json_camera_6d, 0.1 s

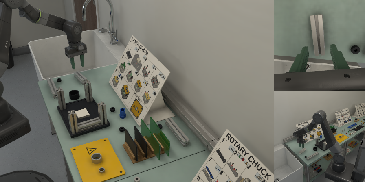R -328 -143 1886, 1 83 56, -82 33 -47, 44. Base. Camera 1923, -1 -82 -57
{"arm": {"position": [-0.328, -0.143, 1.886], "rotation": [0.572, 0.457, -0.681, -0.820, 0.333, -0.465], "gripper": 0.044}, "base": [0.000, 0.000, 0.000]}

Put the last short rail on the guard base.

{"arm": {"position": [-0.328, -0.140, 1.891], "rotation": [0.573, 0.458, -0.679, -0.819, 0.336, -0.465], "gripper": 0.044}, "base": [0.000, 0.000, 0.000]}
